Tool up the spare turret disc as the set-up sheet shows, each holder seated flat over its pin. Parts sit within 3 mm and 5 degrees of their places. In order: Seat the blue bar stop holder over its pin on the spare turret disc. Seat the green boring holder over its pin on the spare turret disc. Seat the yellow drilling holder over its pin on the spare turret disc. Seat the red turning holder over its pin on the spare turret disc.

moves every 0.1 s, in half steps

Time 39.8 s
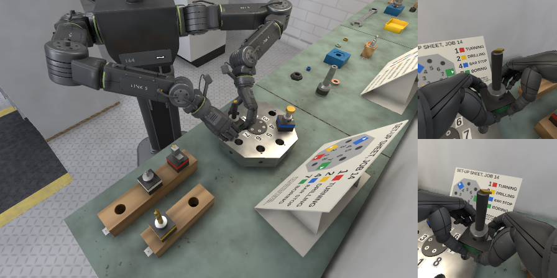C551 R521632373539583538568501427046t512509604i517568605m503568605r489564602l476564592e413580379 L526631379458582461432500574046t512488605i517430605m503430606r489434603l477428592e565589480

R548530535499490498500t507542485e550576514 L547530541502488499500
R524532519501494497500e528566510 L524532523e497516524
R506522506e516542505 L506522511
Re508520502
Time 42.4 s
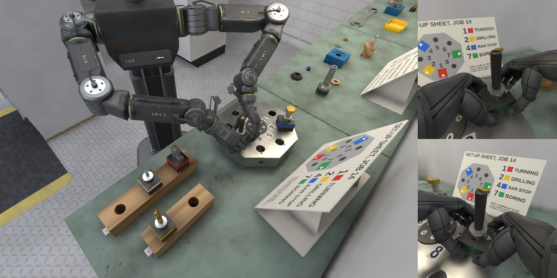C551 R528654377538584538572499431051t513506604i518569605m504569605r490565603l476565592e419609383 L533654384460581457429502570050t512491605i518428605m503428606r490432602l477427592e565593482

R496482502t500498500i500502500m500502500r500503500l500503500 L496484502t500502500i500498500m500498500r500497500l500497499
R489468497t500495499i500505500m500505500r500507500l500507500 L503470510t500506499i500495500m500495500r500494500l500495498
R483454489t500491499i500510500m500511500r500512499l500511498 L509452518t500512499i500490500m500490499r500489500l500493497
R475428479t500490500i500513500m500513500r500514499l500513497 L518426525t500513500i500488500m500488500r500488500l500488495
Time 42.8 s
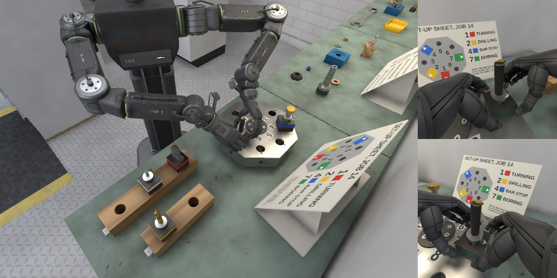C551 R526648376538584538572499430065t513500604i518577606m504578606r490575602l476575591e417607382 L534648385460581457428502570067t512499604i518419606m503420606r490423602l477423591e564594486

R468410474t499494501i500508500m500509500l500510497 L517404523t500508501i500493500m500493500r500492500l499490496e491506555
R443422458500502500500i500502499m500502499 L492402502500502500500t500502500i500499500m500499500r500497500l499494497
R418450444500506500500t500501500 L461414473500504500500i500504500m500503499l500499500
R399476429502508499500i500499500m500499500e408488472 L427442444502506499500l500501501
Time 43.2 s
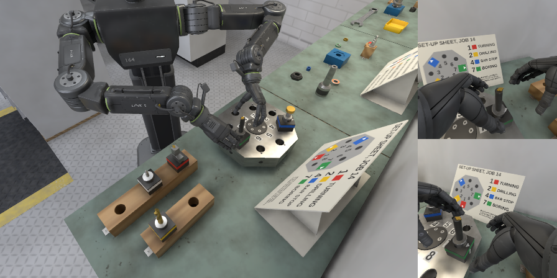C551 R516636368539585537570499429073t513496605i518582605m504582605r490582602l476582589e409601377 L532632384459581458429501571073t512503604i518418606m503417605r490418602l477415588e563594490

R393488423502510499500e406496478 L408464425502508499500l500502501
R390492423502510499500e409496483 L398480419500510500500e503462362
R391494424500510500500e408500490 L398484419500510500500
R391494427500510500500e413498494 L396484420500510500500
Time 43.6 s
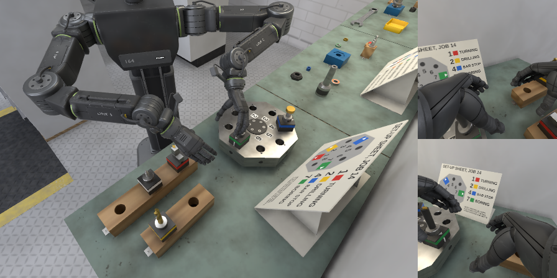C551 R497635353542584535565499424073t513496604i518582605m504582605r490582602l476582589e391600374 L514628370457582461434501575073t512503604i518418605m503418605r490418602l477418589e564586467

R392494426502510499500 L396482420499508498500
R391494424502510499500 L395482418499508498500
R391494424502510499500 L397484417500508500500
R391496424500510500500 L397484417500510500500e436476380
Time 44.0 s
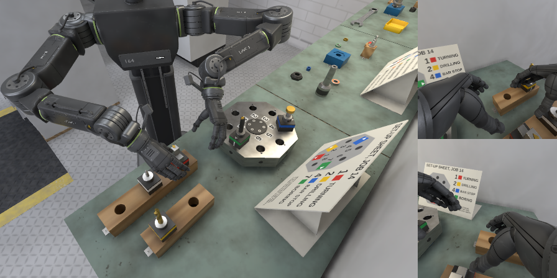C551 R478634339544583533560499420073t513496604i518582605m504582605r490582602l476582589e376600374 L496626354456582464438500578073t512503604i518418605m503418605r490418602l477418589e557581443

R392494426500510500500 L398484419500510500500e430478390
R392494426500510500500 L398484421497508499500e421484395
R392494426500510500500 L398484421497508499500e417488404
R392494426500510500500 L399484418499508498500e411492409
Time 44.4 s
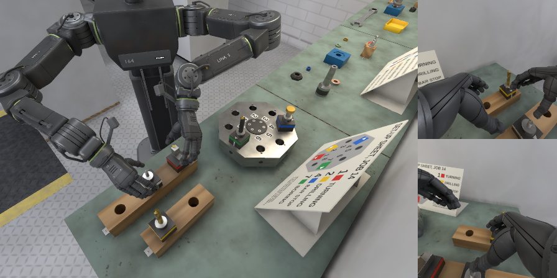C551 R458633326547583530555499417073t513496604i518582605m504582605r490582602l476582589e365601376 L477623340454583467442501582073t512503604i518418605m503418605r490418602l477418589e544577424

R395494427500510500500 L399484418500510500500e406496417
R396494429501510502500 L399484418500508500500e400498424
R403494434500510500500 L400484420498508501500e395502431
R423494448500508500500 L403484420497508499500e393506439
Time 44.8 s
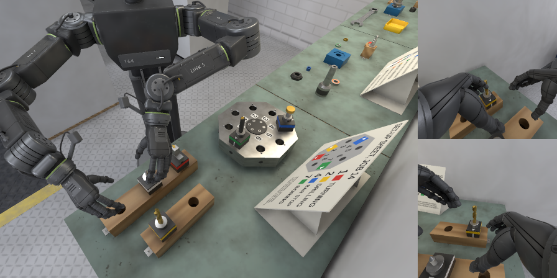C551 R440632312549583528550499414073t513496604i518582605m504582605r490582602l476582589e360601378 L459621325453583471447500585073t512503604i518418605m503418605r490418602l477418589e526576410

R444496464500506500500 L410484426497508499500e393510448
R471496479 L429488440497506499500e409510462
L451490458
L476492477498502501500
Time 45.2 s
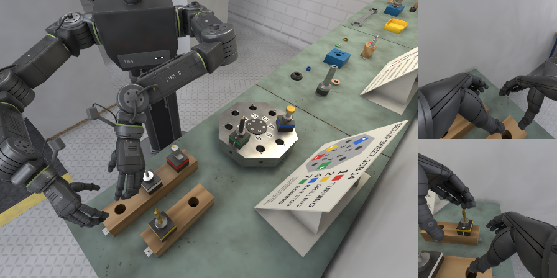C551 R434632308549583527549500413073t513496604i518582605m504582605r490582602l476582589e359601379 L445619315452583473451500587073t512503604i518418605m503418605r490418602l477418589e510577402

hold
hold
hold
hold
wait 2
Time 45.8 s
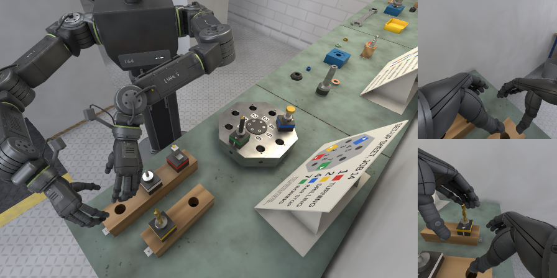C551 R435632308549583527549500413073t513496604i518582605m504582605r490582602l476582589e359601378 L445619314451583472451500587073t512503604i518418605m503418605r490418602l477418589e508578402

hold
L504500503
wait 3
B500499501
B503495510
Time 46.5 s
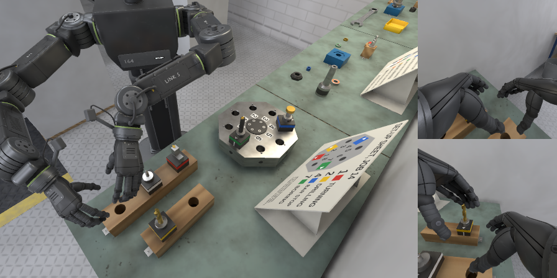C551 R435632308549583527549500413073t513496604i518582605m504582605r490582602l476582589e359601378 L446619313452583472450500587073t512503604i518418605m503418605r490418602l477418589e508578402

L501498502 B507486526
B512477543
B516470556
B517467561
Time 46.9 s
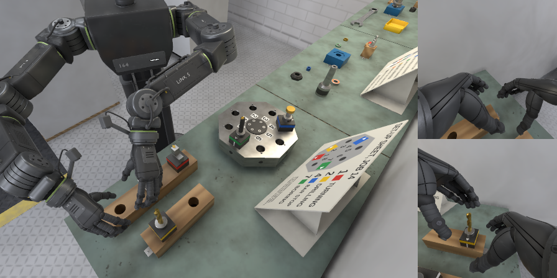C551 R450632302545583534561500420073t513496604i518582605m504582605r490582602l476582589e364601363 L460619308456583466439500579073t512503604i518418605m503418605r490418602l477418589e509578404

B517468560
B515473552
B511480539
B505489521
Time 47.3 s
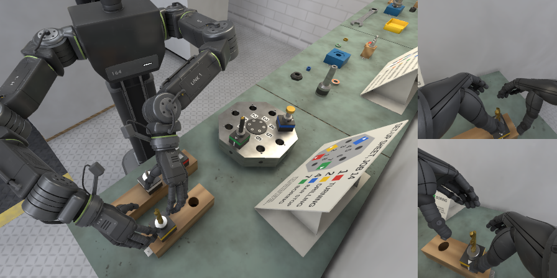C551 R466632297539583540571500430073t513496604i518582605m504582605r490582602l476582589e373601345 L475619305461583460428500570073t512503604i518418605m503418605r490418602l477418589e510578408

hold
hold
hold
hold
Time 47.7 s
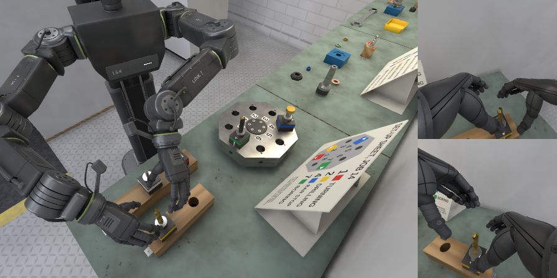C551 R466632298539583539571499430073t513496604i518582605m504582605r490582602l476582589e374601344 L475619306461583460428500570073t512503604i518418605m503418605r490418602l477418589e510578408

hold
hold
hold
hold
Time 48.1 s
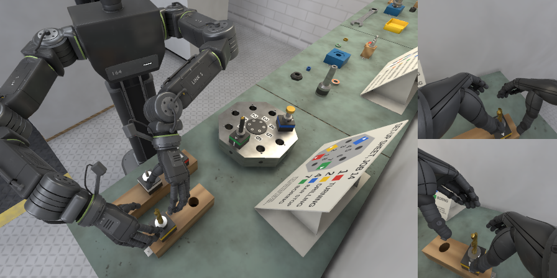C551 R466632298539583540571500430073t513496604i518582605m504582605r490582602l476582589e374601344 L475619306461583460428500570073t512503604i518418605m503418605r490418602l477418589e510578408

R501514506 L500516504
R503532505 L499538503
R506558506 L498566501
R507572505 L498582501
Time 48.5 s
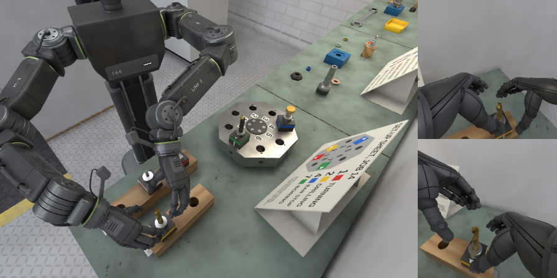C551 R467639298539583540571500430073t513496604i518582605m504582605r490582602l476582589e374604344 L475627306461583460428500570073t512503604i518418605m503418605r490418602l477418589e510581407

R506582508 L497594504e492548489
R507580510500500500500 L497598504
R505566509 L497598504
R504552507 L497594504500502500500
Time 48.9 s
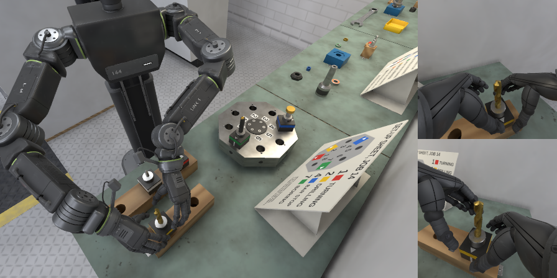C551 R468653299539583540571500430073t513496604i518582605m504582605r490582602l476582589e376611346 L474645305461583460428500570073t512503604i518418605m503418605r490418602l477418589e509591406

R503538505 L497580504
R503530505 L497562504
R503516505 L499546503e486526494
L499534503
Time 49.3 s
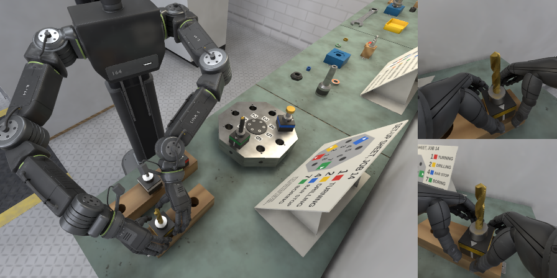C551 R468658299539583540571500430073t513496604i518582605m504582605r490582602l476582589e377614346 L474656305461583461429500570073t512503604i518418605m503418605r490418602l477418589e507598405

L499520503
hold
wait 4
L499496503
hold
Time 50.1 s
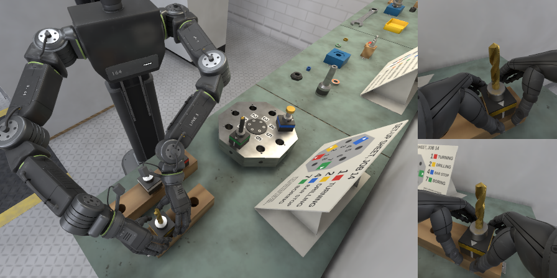C551 R468658299539583540571500430073t513496604i518582605m504582605r490582602l476582589e377614346 L473658305461583460429500570073t512503604i518418605m503418605r490418602l477418589e506600405

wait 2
Rt500503500i500498500m500498500r500497500l501498501 L501500502t500496500i500503500m500503500r500503500
R499498503t500506500i500496500m500495500r500494500l501496502 L501500502498500501500t500494500i500505500m500506500r500505500l500501501
Ri500496500 L501500502t500494500i500505500r500505500
Rt500505500i500496500m500495500r500494500l500496502 Lt500494500i500505500m500506500r500505500l500503501
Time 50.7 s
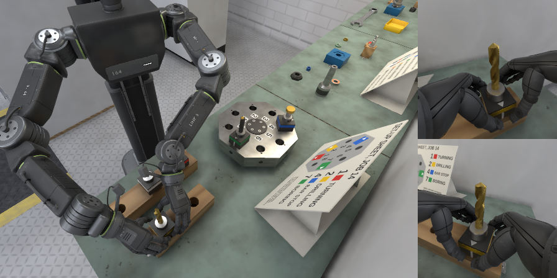C551 R468658299539583540571500430064t513501604i518578605m504578605r490577602l477579590e377614346 L473658305461583460429500570063t512498604i518423605m503423605r490422602l477419589e506600405

R501498502t500505500i500496500m500495500r500494500l500496501 Lt500494500i500505500m500505500r500505500l500505502
Rt500505500i500496500m500495500r500495500l500496501 Lt500494500i500505500m500505500r500505500l500505502
Rt500505500i500496500m500495500r500495500l500494501 Lt500495500i500505500m500505500r500505500l500505501
Rt500505500i500496500m500495500r500495500l500494500 Lt500499500i500501500m500500501r500506500l500506500
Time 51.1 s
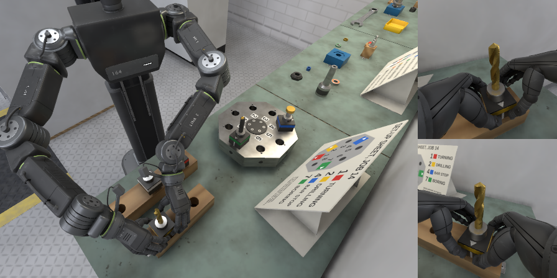C551 R468658299539583540571500430055t513506604i517573605m504573605r490571602l477573592e377614346 L474658305461583460429500570053t512494604i518427605m503428605r490428602l477426592e506600405

R500498504t499500500i500496500m500500499r500495500l500495500 Lt501483499i500508500m500504500
Rt500507500i500497500m500498500r500498500 Lt502467494i500516499m500508499
Rt501524497i500489499m500494499 Lt504458487i499523496m501512497
Rt503538490i500481497m500489498
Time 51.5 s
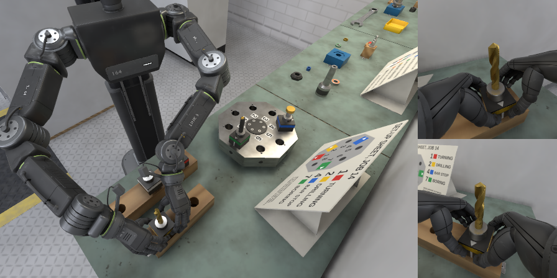C551 R468658299539583540571500430052t513508604i518572605m504573605r490567602l477568592e377614346 L473658305461583460429500570050t513491605i518428605m503428605r490432602l477431592e506600405

Rt504541487i500478496m500487497 Lt504459486i499525496m500514497r500502500l500502500
Rt504541487i499475496m500484497r500499500 Lm500515497
Rr500498500l500498500
hold
R501496502t504540486 L504496503
R501492502 L504492503
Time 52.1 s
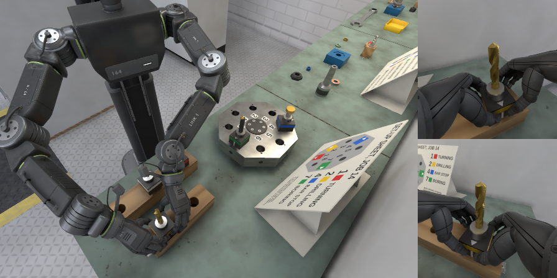C551 R468658299539583540571500430050t512510605i517572605m503573605r490565602l477567592e378614346 L473658305460583460429500570050t513490605i517428605m503427605r489434602l477432592e506600405

R501484502 L502484504
R499476503 L502476504
R499464503e502478492 L502464504
R500456504 L503456505
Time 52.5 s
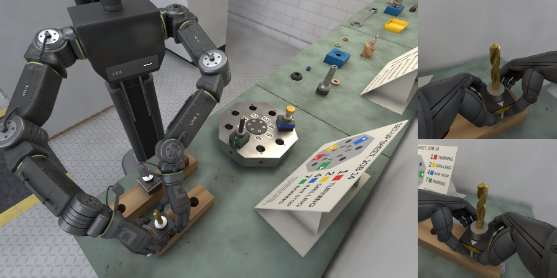C551 R468656299539583540571500430050t512510605i517572605m503573605r490565602l477567592e377613346 L473656305460583460429500570050t512490605i517428605m503427605r489434602l477432592e506599405

R500462504 L503464505
hold
R500486504500500500500
hold
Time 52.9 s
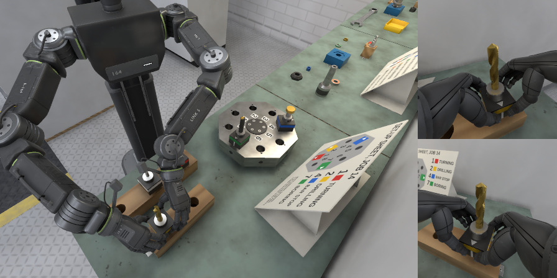C551 R468652299539583540571500430050t512510604i517573605m503573605r490565602l477567592e376610345 L474652305460583460429500570050t512490605i517428605m503427605r489434602l477432592e507597405

hold
R499476503 L500474504
R499456503 L500456504
R499432503 L500432504e504464500
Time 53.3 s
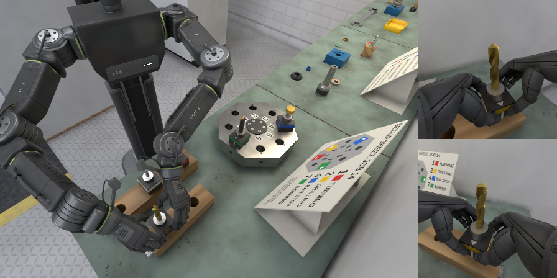C551 R468648299539583540571501430050t512510604i517572605m503573605r490565602l477567592e376609345 L474649305460583460429499570050t512490605i517428605m503427605r489434602l477432592e507595405

R498416505 L501416506e504452503
R497396504 L502396508
R498388505 L502388508
R498390505 L502390508
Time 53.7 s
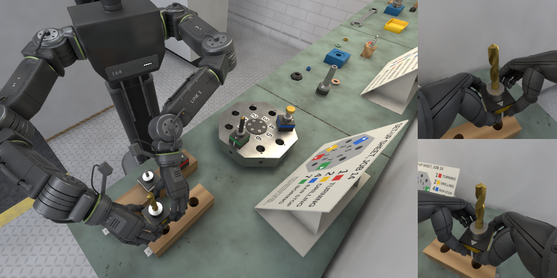C551 R468632299539583540571500430050t512510604i517573605m503573606r490565602l477567592e375602344 L474632305461583460429500570050t512490605i517427605m503427605r490434602l477432592e509586406

R498398505 L499398507
R497416504 L499416507e493462499
R497438504 L501438506e494470501
R497462504 L501462506
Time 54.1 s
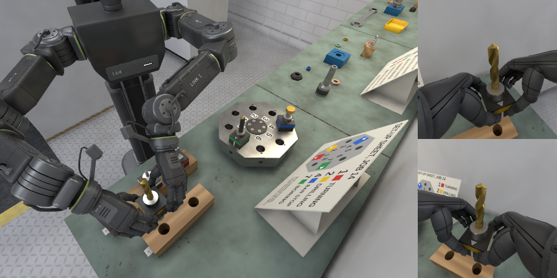C551 R468619299539583540571500430050t512510604i517573605m503573606r490565602l477567592e375596343 L474619305461583460429500570050t512489605i517427605m503427605r490434602l477432592e509579407

hold
hold
hold
B500501500
B496506498
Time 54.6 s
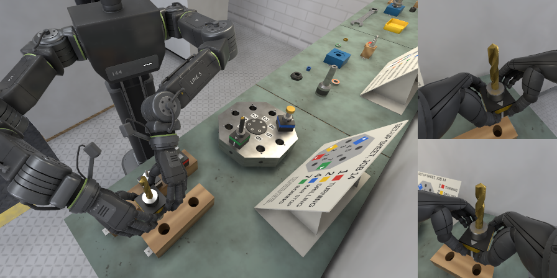C551 R468618299539583540571500430050t512510604i517573605m503573606r490565602l477567592e375595343 L474618305460583460429500570050t512489605i517427605m503427605r490434602l477432592e509578408

B490515494
B484526489
B478536486
B472544483
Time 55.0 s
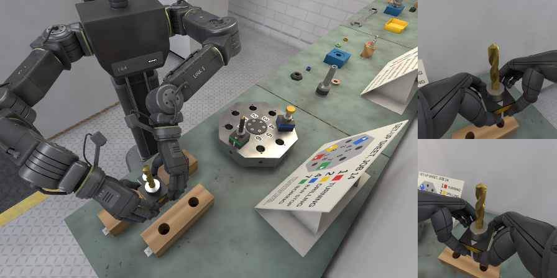C551 R469618308540583539569500428050t512510604i517573605m503573606r490565602l477567592e377595355 L474618313459583461431500572050t512489605i517427605m503427605r490434602l477432592e514577416

B469550481
B468553479
B467554479
B468552479
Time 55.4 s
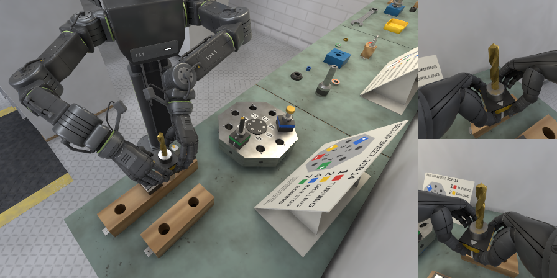C551 R473618329542583536565500424050t512510604i517573605m503573606r490565602l477567592e384595381 L479618334457583464436500576050t512489605i517427605m503427605r490434602l477432592e523578433

B471547481
B475541484
B480533487
B486523491
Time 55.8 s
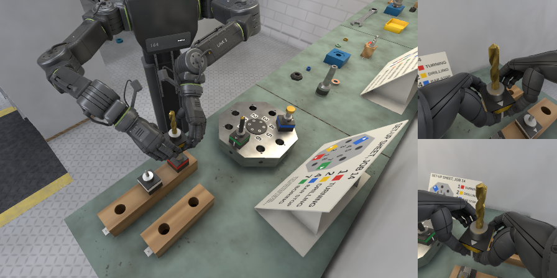C551 R477617346544583534561500421050t512511604i517573605m503573606r490565602l477567592e391595402 L483617350455583466440500580050t512489605i517427605m503427605r490434602l477432592e532578446

B492511496
hold
hold
hold
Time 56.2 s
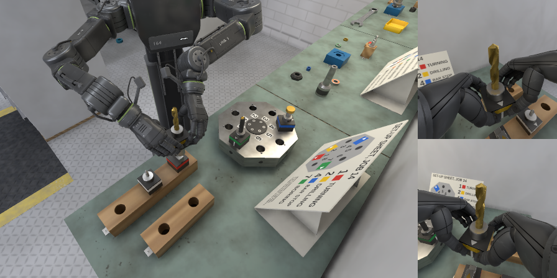C551 R477618347545583534560500420050t512510604i517573605m503573606r490565602l477567592e392595405 L483618352455583466440500580050t512489605i517427605m503427605r490434602l477432592e533578449

hold
hold
hold
hold
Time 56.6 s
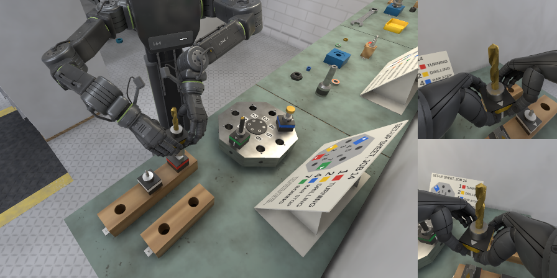C551 R477618348544583534560500420050t512511604i517573605m503573606r490565602l477567592e391595405 L483618352455583466440500580050t512489605i517427605m503427605r490434602l477432592e533578449

hold
R504478512500502500500 L507478512500502500500
R516464526500504500500 L519464526500504500500
R540470553498510501500 L543470552498510501500
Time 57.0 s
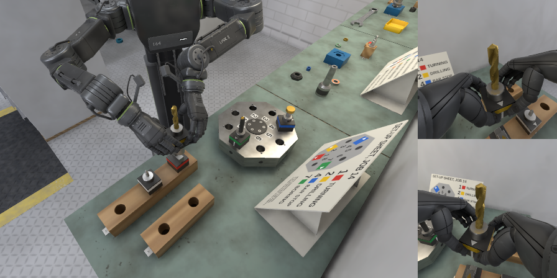C551 R478616349545583534559500420050t512511604i517573605m503573606r490565602l477567592e391594405 L484616353455583467441500581050t512489605i517427605m503427605r490434602l477432592e535576450

R560490579498516501500 L566490573498516501500
R574508596500520500500 L582508590500520500500e606506566
R582516602500522500500 L588516596500522500500e604506576
R581518604500522500500 L589520598500524500500e600512585
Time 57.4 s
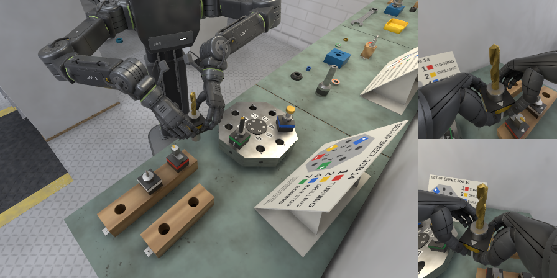C551 R490617363548583528550500413050t512511604i517573605m503573606r490565602l477567592e390593405 L497616367451583471450500586050t512489605i517427605m503427605r489434602l477432592e553576461

R581518604500522500500 L589520598500524500500e595520592
R581520604501522497500 L587520599500524500500e582518594
R581518604501522497500 L586520597502524499500
R581520604502522499500 L586520597502524499500
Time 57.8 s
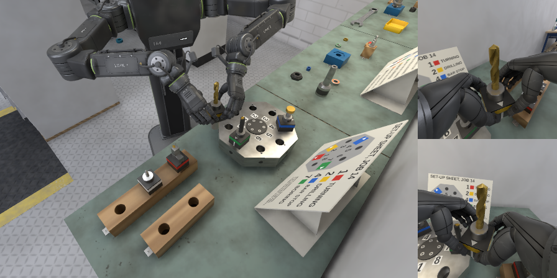C551 R505621381552583521537500407050t512511604i517573605m503573606r490565602l477567592e398592404 L512621384448583478463501593050t512489605i517427605m503427605r489434602l477432592e569579478

R581518604500522500500 L586520597501524502500
R580520602500522500500e601512503 L586520597501522502500
R578520603500522500500e609506509 L585520595500522500500
R578518603502522499500e615478516 L582520594500524500500
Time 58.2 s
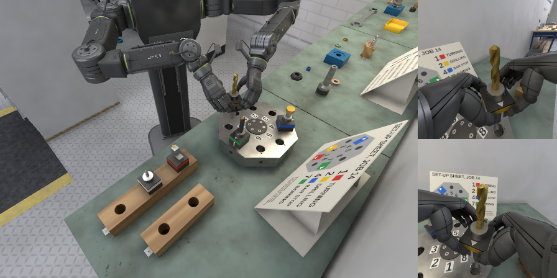C551 R521626398554583513524500403050t512510604i517573605m503573606r490565602l477567592e416594404 L528625400445582486476500597050t512489605i517427605m503427605r489434602l477432592e579584498

R578518603501522497500e622452528 L582520594500524500500
R577518602499522498500e628452540 L582518594500524500500
R576518600500522500500e624476549 L580520594500522500500
R568520593500520500500e619502557 L573522586500522500500
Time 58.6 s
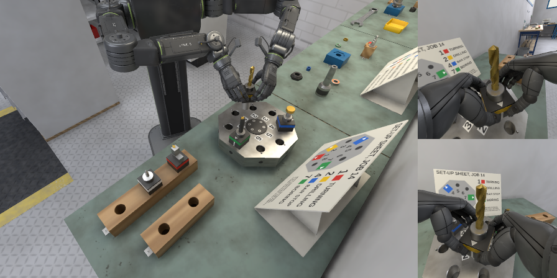C551 R534630414555583507512500401050t512510604i517573605m503573606r490565602l477567592e438588410 L541629415444582493488500599050t512489604i517427605m503427605r489434602l477432592e582589517

R559524580500518500500e597510555 L562524573500520500500
R538530554e571514544 L541530551
R519532531499506498500e539514527 L522532529502508499500
R502522512 L507522512
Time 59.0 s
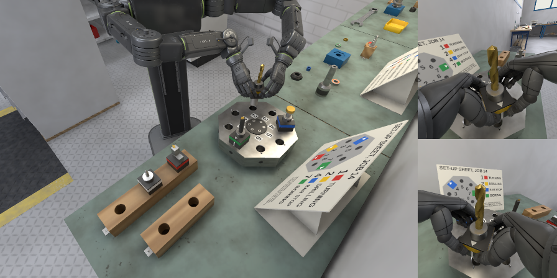C551 R545636427555583501502500400050t512510604i517573605m503573606r490565602l477567592e452590418 L553636427443582499498500600050t512489605i517427605m503427605r489434602l477432592e581592525

R496508505
R494496501500500500500 L496498502
R495494503
L497494504
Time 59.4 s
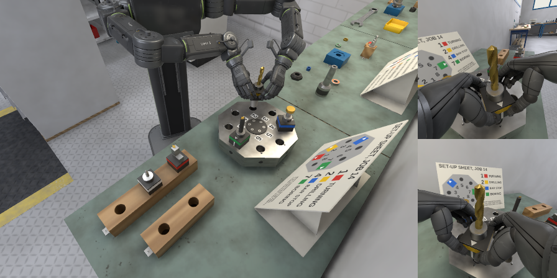C551 R545638427556583501501500400050t512510604i517573605m503573606r490565602l477567592e453591418 L553638428443582500499500600050t512489605i517427605m503427605r490434602l477432592e581593525

hold
hold
L494494501
R491492500 L492494502
